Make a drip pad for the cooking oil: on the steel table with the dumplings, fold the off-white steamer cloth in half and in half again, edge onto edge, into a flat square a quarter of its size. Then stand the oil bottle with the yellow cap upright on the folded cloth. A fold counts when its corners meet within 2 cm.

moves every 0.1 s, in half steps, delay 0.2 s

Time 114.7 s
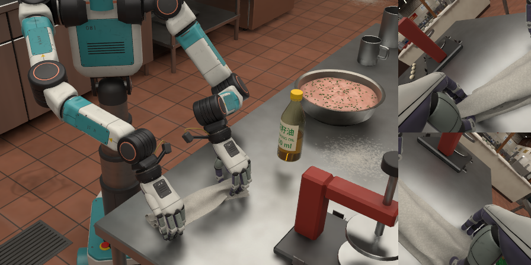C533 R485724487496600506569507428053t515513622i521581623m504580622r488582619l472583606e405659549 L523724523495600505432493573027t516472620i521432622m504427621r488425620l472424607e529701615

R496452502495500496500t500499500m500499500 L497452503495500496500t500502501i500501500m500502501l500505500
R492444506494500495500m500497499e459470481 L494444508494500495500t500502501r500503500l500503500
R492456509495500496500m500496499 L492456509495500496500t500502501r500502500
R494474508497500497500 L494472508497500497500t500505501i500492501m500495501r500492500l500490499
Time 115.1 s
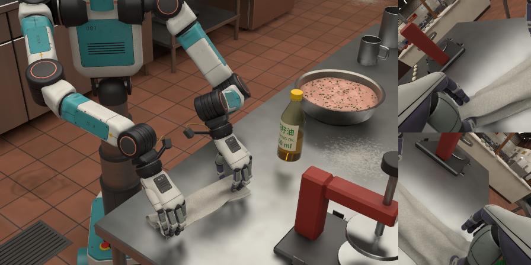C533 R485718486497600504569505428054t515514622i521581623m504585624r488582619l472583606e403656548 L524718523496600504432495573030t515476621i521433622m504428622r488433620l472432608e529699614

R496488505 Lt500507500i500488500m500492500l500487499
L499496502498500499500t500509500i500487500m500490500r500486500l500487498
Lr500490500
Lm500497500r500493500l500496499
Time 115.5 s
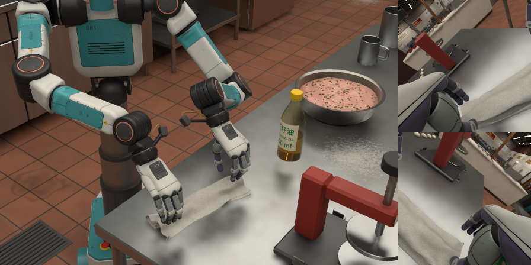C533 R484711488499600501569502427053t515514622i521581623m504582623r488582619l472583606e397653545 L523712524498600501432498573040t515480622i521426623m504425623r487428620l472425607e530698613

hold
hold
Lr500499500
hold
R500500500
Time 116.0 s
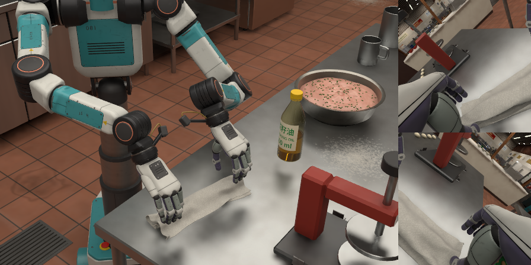C533 R484712488499600502569502427053t515514622i521581623m504582623r488582619l472583606e397653545 L523712524499600501432499573053t515487622i521418623m504419623r487418620l472417606e530698613

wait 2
R505500507498502499500 L502488501
R511504515 L503474503
R519508524502504501500 L506456505
R527510533502506501500 L508440506500500497500
R533510538502508501500 L510432506
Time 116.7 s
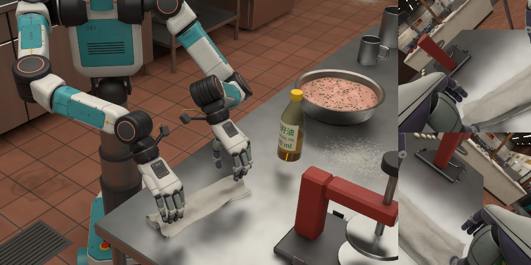C533 R485712489500600501568501427053t515514622i521581623m504582623r488582619l472583606e397653546 L523709524499600501431499573053t515487622i521418623m504419623r487418620l472417606e531698612

R530512538502508501500 L510432506e518472476
R530518536 L510438506
R526522532500502500500 L509448505
R521524525 L509460502
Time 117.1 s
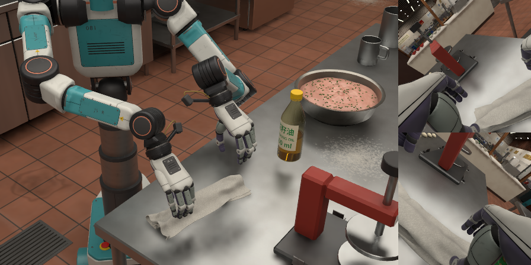C533 R492715497499600503564503423053t515514622i521581623m504582623r488582619l472583606e401654547 L525695525500600500431500573053t515487622i521418623m504419623r487418620l472417606e534693608

R516524518 L509470502
R509522511 L504482501
R505520507 L502492501
R500516503 L500498500
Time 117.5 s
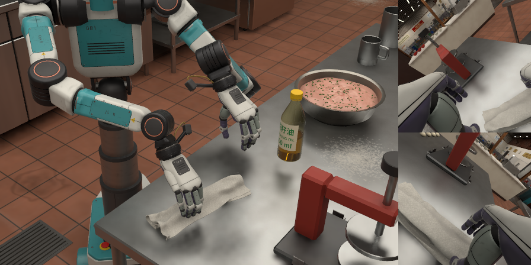C533 R497720502499600503563503423053t515514622i521581623m504582623r488582619l472583606e405657549 L527686526500600501431500573053t515487622i521418623m504419623r487418620l472417606e536689604

R499508502
R500504500t500501500i500502500r500499500l500499500
Rt500506499i500499500m500499500r500496500l500496501
Rt500509499i500498500m500498500
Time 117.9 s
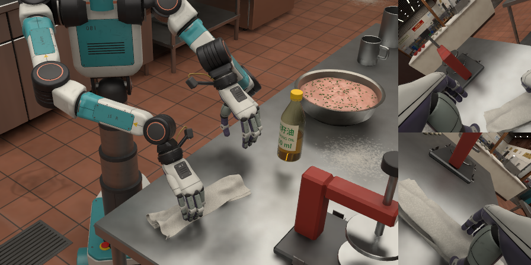C533 R497724503499600503563503423053t515514622i521581623m504582623r488582619l472583606e406660550 L528685526500600501431499573053t515487622i521418623m504419623r487418620l472417606e536688603

R499498502t500509499i500497500
Rt500505500m500498500 L499498502
Rt500501500r500499500l500499500
Rt500498500r500498500l500498500
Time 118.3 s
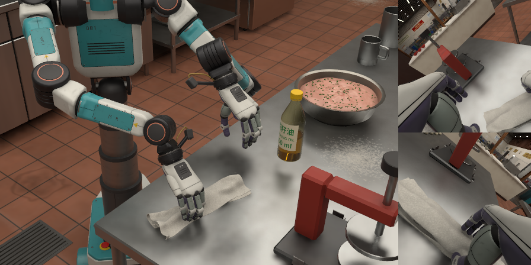C533 R498724503499600503563503423044t515521621i521580623m504580623r488578619l472580607e406660550 L528685526500600501431500573053t515487622i521418623m504419623r487418620l472417606e536688603

R500504500i500499500m500498500r500496500l500497501
R500508500
R499510502t500498501
R499512502i500501500
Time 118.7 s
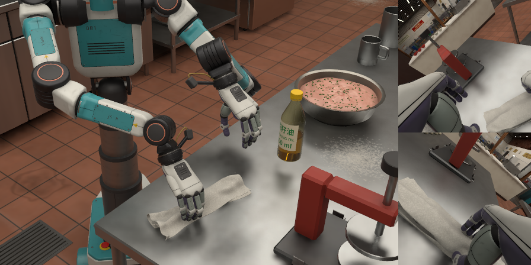C533 R498724503499600502563503423043t515521621i521579623m504578622r488575619l472577607e406660550 L527685526500600501431500573053t515487622i521418623m504419623r487418620l472417606e536688603

Rl500499500
R497512503i500501500
Rr500499500
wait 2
R497512503502500501500t500499500
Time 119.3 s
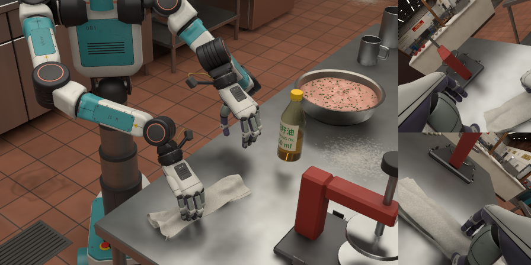C533 R498724503499600501563501423043t515519622i521578623m504577622r488573619l472575607e406660550 L527685526500600501431500573053t515487622i521418623m504419623r487418620l472417606e536688603

R497514503500500500500t500498500m500501501r500502500l500502500
Rt500496500i500502500m500503501r500506500l500506499
R500514500r500507500l500506499
R501514498502502501500t500492501i500505500m500507501r500509500l500508498
R501514498t500495501i500503500m500505501r500503500l500502499
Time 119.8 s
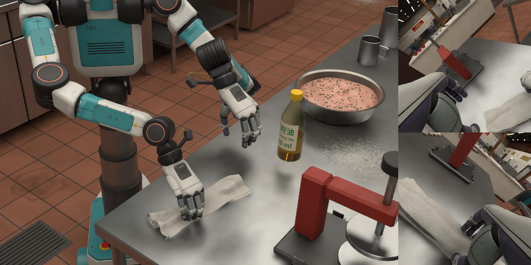C533 R498724503500600500564500423044t515519622i521579623m504577622r488575619l472578607e406660550 L527685526500600501431500573053t515487622i521418623m504419623r487418620l472417606e536688603

Rt500492500i500506499m500509500r500504500l500504499
R500514500m500507500r500501500l500501500
R501514498t501489500i500508500m500511501r500505500l500504499
R501514498t501492500i500504500m500508501r500502500l500502500
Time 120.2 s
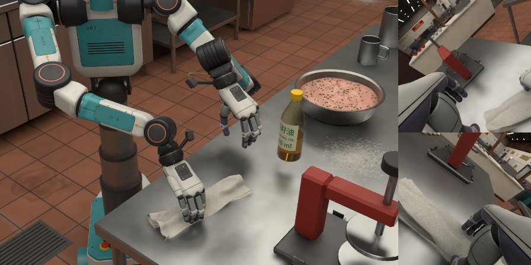C533 R498724502500600501563501422052t515515622i521582623m504581622r488582619l472583606e407660550 L527685526500600501431500573053t515487622i521418623m504419623r487418620l472417606e536688603

R501512498t501490500i500506500m500510501r500505500l500504499
R501514498t501492500i500505499m500510500r500504500l500504499
R501514498t500490499i500509498m500512500r500507500l500506498
R498514499502500501500t500493500m500510500
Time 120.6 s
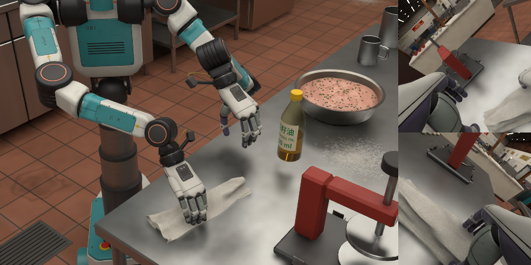C533 R499725501500600500563500422069t515505621i521589623m504588622r488586619l472587605e408660551 L527685526500600501431500573053t515487622i521418623m504419623r487418620l472417606e536688603

R498512499t500491500i500505499m500510500r500507500l500505498
R500512497t500492500m500509500r500507500l500505498
R501512498t500492499i500502499m500508499r500506500l500505498
R500512500t500494499m500507499r500505500l500504498
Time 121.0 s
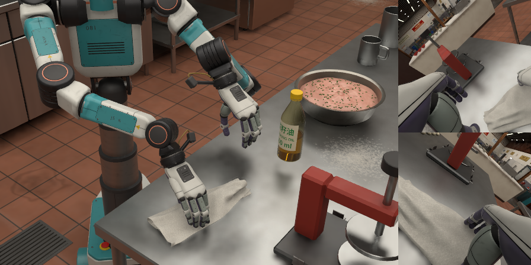C533 R499725501500600500563500422088t515496621i521597621m504600622r488593620l472593603e409661551 L527685526500600501431500573053t515487622i521418623m504419623r487418620l472417606e536688603

R501510498t500494499i500503499m500507499r500504500l500504498
R501510498t500496500m500506500r500503500
R503510500t500499501i500504499m500506501l500503498
R501508498t500503501m501502501r500501501
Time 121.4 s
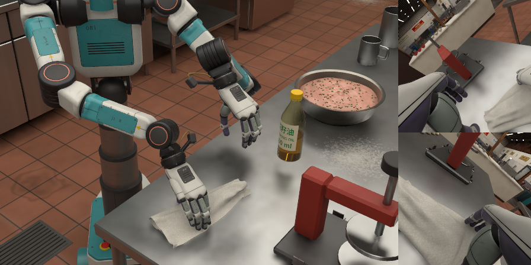C533 R500725500500600500563500422093t515488621i521600620m504607621r487601620l472599600e410661552 L527685526500600501431500573053t515487622i521418623m504419623r487418620l472417606e536688603

Rt500504501m501498501
R499506502t500505501m501495502r500503500
R499492502m500493502
R499474502t500504501m500491502
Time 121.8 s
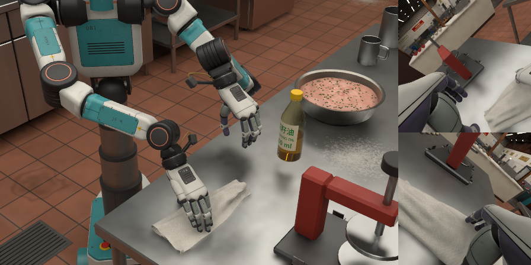C533 R500725499500600500563500422093t515487621i521603619m504614621r487603620l472601598e411661552 L527685526500600501431500573053t515487622i521418623m504419623r487418620l472417606e536688603

R500454500t500501501
R499446502500500500500
R499458502498500499500t500499500
R502474501
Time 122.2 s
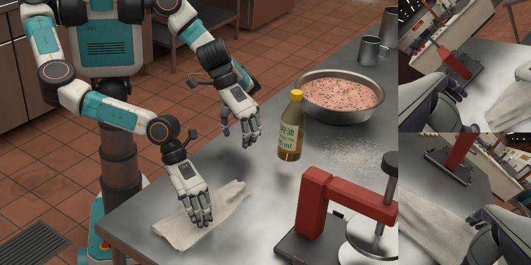C533 R500720499500600501563501422093t515491622i521603619m504606623r487606620l472602598e410658551 L527685526500600501431499573053t515487622i521418623m504419623r487418620l472417606e536688603

R500488500
hold
hold
R490496494500498500500t500502500i500499501m500498500r500498500l500499501 L501504498t500499500i500504500m500502500r500502500l500502500
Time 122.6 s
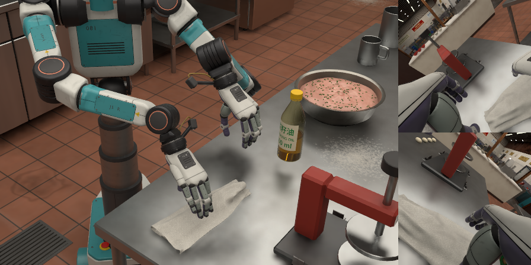C533 R500713499500600500563500422093t515490622i521603619m504605623r487606620l472602598e408655549 L527685526500600501431500573053t515487622i521418623m504419623r487418620l472417606e536688603

R477492484500496500500t500505500i500495502m500495500r500494500l500497502e479490491 L503510497t500495500i500508500m500505500r500505500l500505501
R459486471500494500500t500508500i500492502m500491500r500492500l500494503e465486486 L502518494498498499500l500503501
R444482461500492500500t500510500i500491503m500490500r500490500l500493504e453490484 L502524491497496500500m500505500r500505500l500501500
R438476453500492500500t500510500i500490502m500489500r500490500l501492504e452490486 L500528484497496500500i500503500m500505500r500505500l500502500
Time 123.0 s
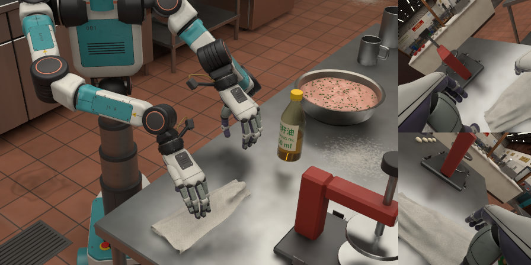C533 R498713498500600500564500423093t515492622i521602620m504603623r487603620l472600599e406654548 L528686526500600501431499573049t515485622i521422623m504420623r487420620l472419606e536689604

R434476451500494500500t500510500m500489500r500490500l501493503e453488487 L496532476500496500500i500503500m500505500r500506500l501504501
R436474449t500510500i500492501m500489500r500490500l501493503 L490536463t500498500m500505500r500506500
R437474450t500509500i500492501m500489500r500490500l500492503 L483538452t500496500i500503500m500505500r500506500l500504501
R440478453t500507500i500490501m500489500r500490500l500491503 L478540448t500495500m500505500r500506500l500504500
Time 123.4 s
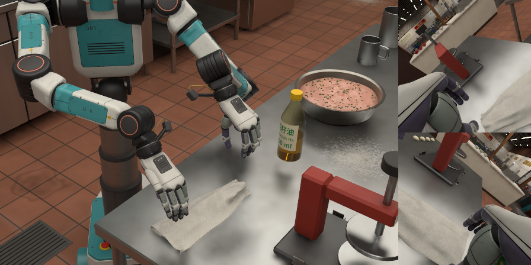C533 R485708488500600500568500427071t515504622i521590622m504590623r487591620l472591603e396652545 L528692522500600500429500571039t515482622i521427623m504427623r487426620l472422607e534691604

R448482456t500506500i500489500m500489500r500490499l500490502 L475540448t500495500i500502500m500505500r500506500l500505500
R459488465t500506500m500495500r500495499l500495501 L473542449t500495500i500502500m500505500r500506500l500505500
R468492473500498500500t500506500i500495500m500496500r500495500l500496501 L471542447t500495500m500505500r500506500l500506500
R475498477t500507500i500497500l500497501 L470544449t499495500i500502500m500505500r500506500l500506500
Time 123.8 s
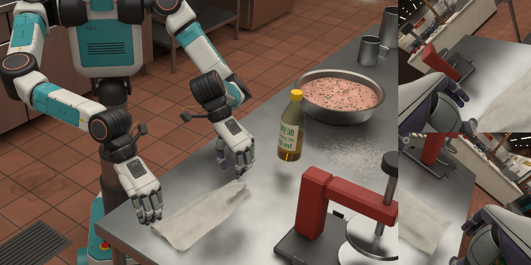C533 R472703477500600500568500427049t515514622i521579623m504576623r487578620l472580607e389650544 L523702511500600500429500571030t515477622i521430623m504433623r487434620l473428608e528693598

R478500479t500500499i500495499m500497499 L470544452t499495500i500502500m500505500r500505500l500505500
R483498486t500497500i500498500m499500500r500499500l500499500 L474542460t500495500m500505500l500504500
R486498488t500499500l500499500 L480540471t500495500i500502500l500504500
R491498492t500501500i500502500m500501500 L487538481t500495500i500502500l500504500
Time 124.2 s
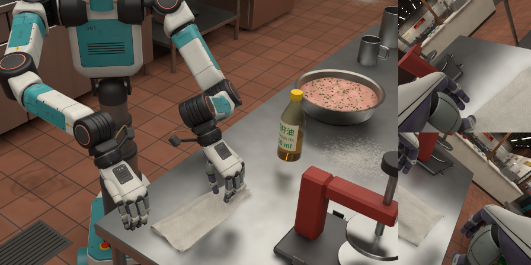C533 R466703471500600500569500428037t515521622i521573623m505572623r488573620l472576608e388650544 L517712499500600500429500571020t515471622i521433623m504439623r487441620l472435608e520694591

R495500496t501509498i500497499m500498499 L492534491t500495500i500502500l500504500
Rt500504500i500501500m501500500 L497528497t500495500i500502500l500502500
Ri500501500 L498522499i500502500
Rm500501501 L498514499i500503500
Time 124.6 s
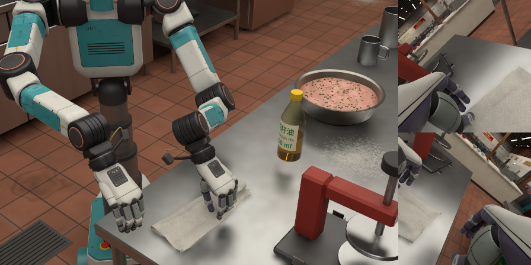C533 R463703469500600500569500428036t515521622i521572623m504572623r488573620l472574608e387650544 L514720494500600500429500571012t515465622i521435623m504443623r487443620l472440608e515695589

L499508502
Li500503500
Li500503499
Li500503499
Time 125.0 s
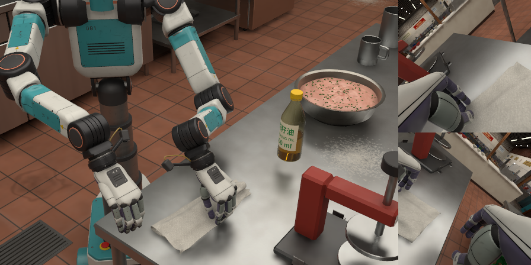C533 R463703469500600500569500428035t515523622i521573623m504573623r488573620l472574608e387650544 L513724494500600500429500571007t515462622i521438623m504443623r487443620l472440608e514696590

Lt500497499i500499500r500502500l500502500
L500500500t500500499i500496501r500500499l501500500
L500502500t500501500i500499501r500499500
L500504500t500501500i500501500l500499500
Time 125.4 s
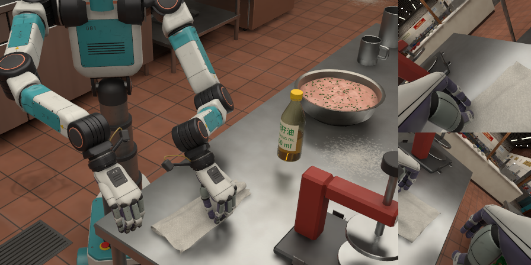C533 R463703469500600500569500428035t515523622i521573623m504573623r488573620l472574608e387650544 L513724494500600500429500571005t515462622i521441622m504443623r487443620l472441608e515696590

L499506502i500503499
L499508502i500501500
L499510502t501494498i500502499m500501499r500504500l500504500
Lt501488496i500505499m500503499
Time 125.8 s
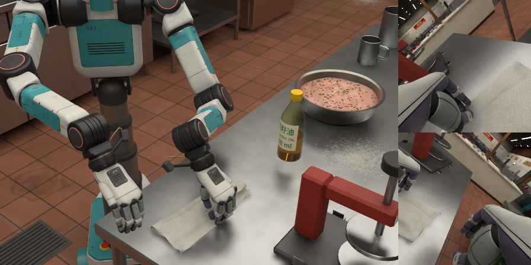C533 R463703469500600500569500428035t515523622i521573623m504573623r488573620l472574608e387650544 L513725494500600500429500571005t515462622i521440622m504443622r487442620l472441608e514696590

Lt502484493i500508498m500504499
hold
Lt501492496r500501500l500501500
Lt499509503i500499500m500495502r500496500l500496500
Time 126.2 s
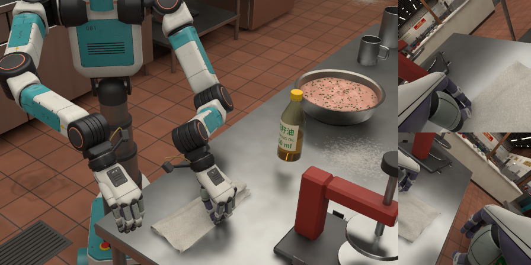C533 R463703469500600500569500428035t515523622i521573623m504573623r488573620l472574608e387650544 L514725494500600499429501571000t516454619i521443622m504447621r487446620l472444607e514697590

L499504502m500494502r500496500
R503500503498500499500 L499498502t499508503m500493503
R506504508498500496500 L500490503500502500500t500510502i500496501m499490503r500496500l500495500
R511508515495500493500 L502474504500506500500t500513502i500493502m499486503r500493500l501494500
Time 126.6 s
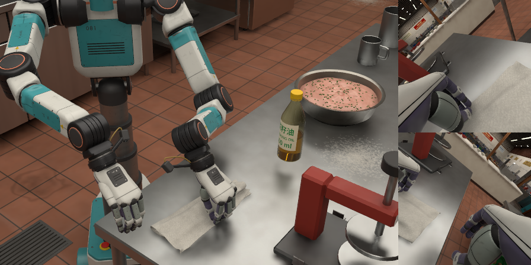C533 R463703470500600500569499428035t515523622i521573623m504573623r488573620l472574608e387650544 L513725494500600500429500571000t515458620i521443621m504445621r487443620l472441608e514697590

R519512521493500489500 L504462508500506500500t500512500i500491501m500488500r500490500l500490500
R526516525492500488500e483514502 L509466520498506499500t500510500i500490501m500491499r500489500l500489500
R529520527490500487500e483512502 L515478536t500510500i500488500m500493499r500489500l500489499
R535520529490500487500e488522505 L520488548t500510500i500487500m500492499r500490500l500489499
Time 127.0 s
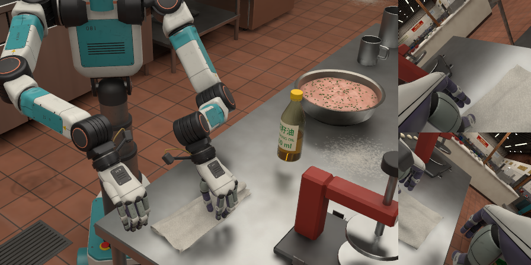C533 R467705473507600496569492428035t515523622i521573623m504573623r488573620l472574608e384653544 L514719495500600499432501573023t515471622i521435623m504431624r487434620l473433608e516696591

R536522532492500488500 L524494556t500511500i500489499m500491500r500489500l500489498
R536522532492500488500 L525498557
R535522529492500488500 L522498555m500496500
R531522526493500489500 L518502547i500499500
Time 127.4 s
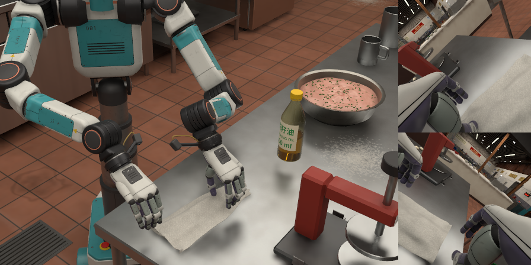C533 R475710479516598488567481429035t515523622i521573623m504573623r488573620l472574608e382657545 L519717506501600499433502574048t515483622i521420623m504421623r487421620l473419607e522697599

R525524523495500493500 L518508538
R519524518 L514512527
R514524514498500499500 L509514518
R509522511 L504516511
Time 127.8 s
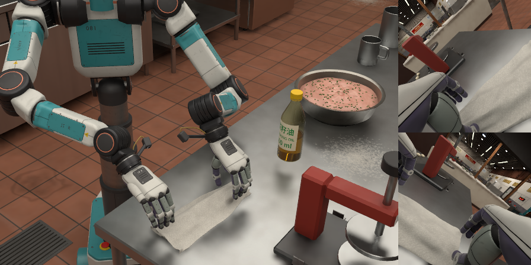C533 R482715484522596484566473430035t515523622i521573623m504573623r488573620l472574608e382664547 L523718516501600499433502574052t515486622i521419623m504418623r487418620l473417606e527699609

R505518507 L502518507
R502516501 L502518504
R500516500 L502516501
R500510500 L500512500
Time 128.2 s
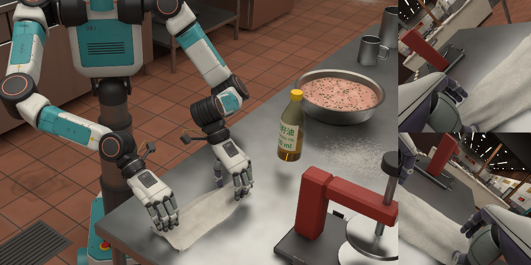C533 R484720486522596484566473430035t515523622i521573623m504573623r488573620l472574608e384668548 L524722518501600499433501574052t515486622i521419623m504418623r487418620l473417606e528700613

R500504500 L499506502
R499502502 L499502502
hold
hold
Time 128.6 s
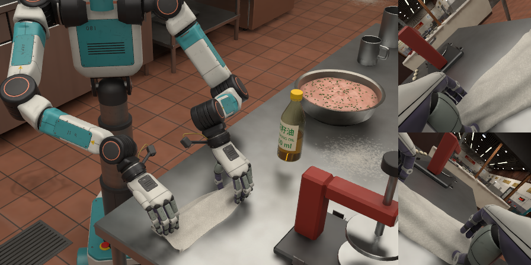C533 R484722486522596484566473430035t515523622i521573623m504573623r488573620l472574608e385669549 L524724518501600499433501574052t515486622i521419623m504418623r487418620l473417606e528701614

hold
Lt500501500
R500500500 L500502500
R500504500 L500506500
R500508500 L499508502
R500510500 L499510502
R500512500 L500512500t501501501
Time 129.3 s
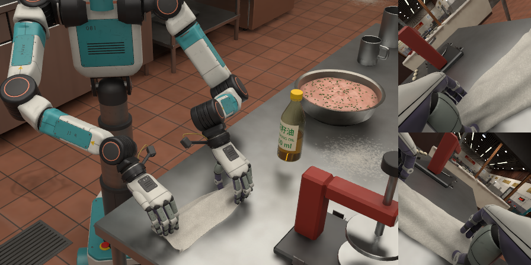C533 R484722486522596484566473430035t515523622i521573623m504573623r488573620l472574608e385669549 L524725518501600499433501574053t514486622i521419623m504418623r487418620l473417606e528701614

Rt499498500
Rt499496500
Rt499495501
Lt502501501
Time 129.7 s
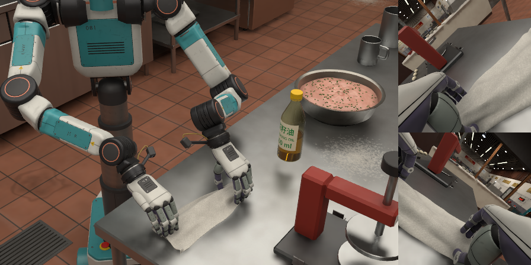C533 R483723486522596484566473430032t516526621i521573623m504573623r488573620l472574608e385669549 L524725518500600499433501574053t514486622i521419623m504418623r487418620l473417606e527701614

Rt499494501
Rt499494501
Rt499493502 Lt502505501i500497500m500497500r500497500l500498499
Rt499493502 L503512500t503505501
Rt499492502 L504512498t503506501i500497500m500497500r500497500l500497499
L503512497t503508500i500497500m500497500r500497500l500497499
Rt499492502 L503512497
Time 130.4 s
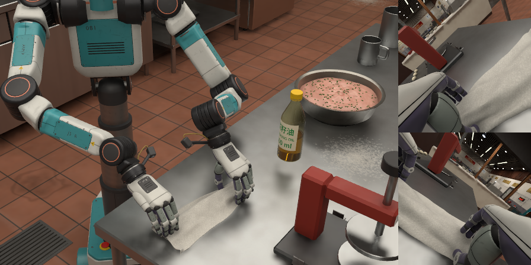C533 R484723486522596484566473430033t515525621i521573623m504573623r488573620l472574608e385669549 L524724517500600499433501574057t515488622i521416623m504416623r487416620l473415605e528701613

Rt499491502 L503512497t502509500i500496500m500496500r500495500l500496499
L504512495t502506500i500498500m500498500r500498500l500498499
Rt499491502 L504512495t502509500i500496499m500495500r500495500l500496499
Rt499490502 L503512497
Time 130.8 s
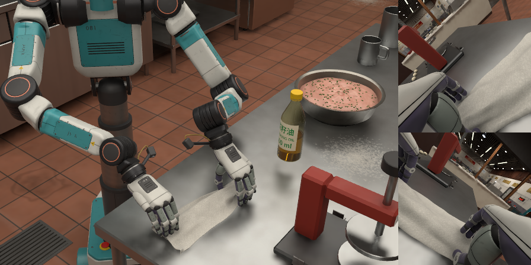C533 R484723486523596484566473430033t515524621i521573623m504573623r488573620l472574608e385669549 L525725517500600499433501574067t515494622i521412623m504412623r487412620l472411604e528700613

L503512497t502509500i500494499m500494500r500494500l500495498
L501512496t502506501i500496500m500497500r500497500l500497499
Rt498490502 L501512496t502508500i500495499m500495500r500495500l500496498
Rt498489502 L503510497t502503501i500499500m500498500r500498500l500499499
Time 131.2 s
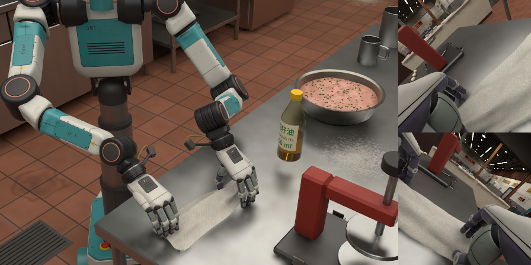C533 R484723486523596484566473430034t515524622i521573623m504573623r488573620l472574608e385669549 L526725515500600500433500574080t515502621i521407622m504407623r487407620l472407603e528700612

L503512497t502505500i500496499m500495500r500495500l500497498
L503510497t502504500i500496499m500495500r500495500l500497498
L503510497t502505499i500494498m501494500r500495500l499495498
L503510497t501503500r500496500
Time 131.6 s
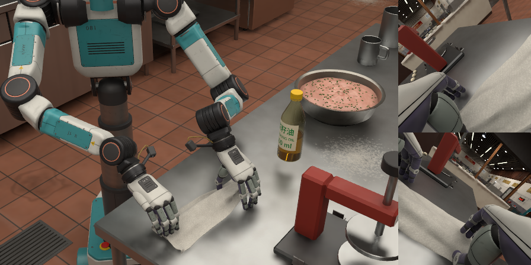C533 R484723486523596484566473430035t515523622i521573623m504573623r488573620l472574608e385669549 L527725514500600500433500574090t515508622i521403621m503403623r487402620l472404601e528700611

R499512502t499489501 L503510497t501504500i500496499m500495500l500497499
L503508497r500497500
Lm500496500
R496512505 L497508503t500499501m500497500
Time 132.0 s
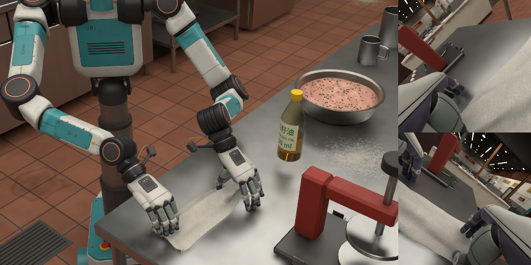C533 R484723486523596484566473430035t515523622i521573623m504573623r488573620l472574608e386669549 L528725514500600500433500574093t516514621i521398619m504397623r487397620l472399599e528700611

R494512508 L492508509t500497501
R487512513 L486508517t500496501
R482512516 L481508523t500495501m500501500
R478512520 L475510526t500495501
